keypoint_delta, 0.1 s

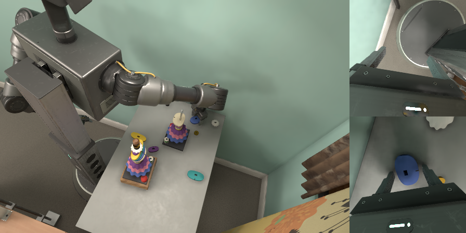R 257 1212 755, 0 100 0, 50 0 -86, 74. L -460 1388 736, 35 93 11, -12 16 -98, 110. Base. Camera 1967, 8 84 53, 100 -9 0

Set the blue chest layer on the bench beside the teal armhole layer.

R500500500511500482490500518 L500500500 B500500500
